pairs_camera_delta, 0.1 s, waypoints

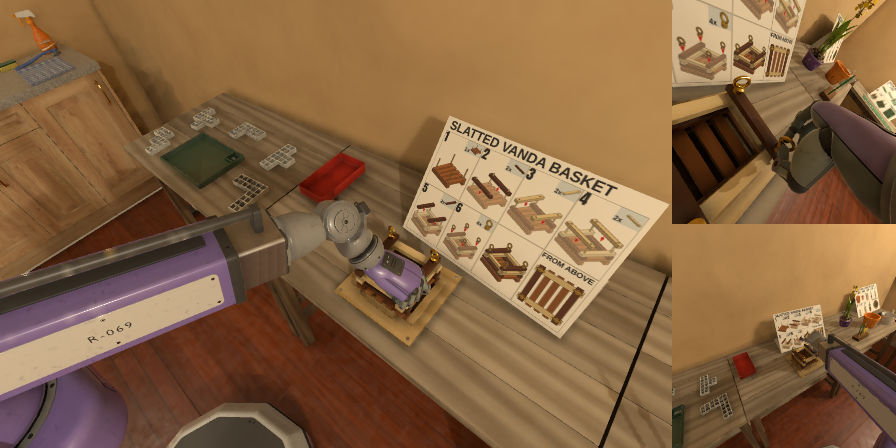R 131 140 679, 13 67 73, 92 19 -34, 0, tips 18 38 103, 20 58 103, 6 34 80, -8 29 72, -17 31 63. Base. Camera 1485, -14 -67 -73

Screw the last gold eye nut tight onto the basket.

position x=+2 y=-1 z=-1 rotation rx=-4.8 ry=-24.9 rz=-27.4 grip=+11 thumb thumb_x=-2 thumb_y=-12 thumb_z=+0 index index_x=-2 index_y=+13 index_z=+2 middle middle_x=+0 middle_y=+1 middle_z=+5 ring ring_x=+0 ring_y=+1 ring_z=+4 little little_x=+0 little_y=+1 little_z=+5 | base forward=+1 left=-1 turn_left=+0.0
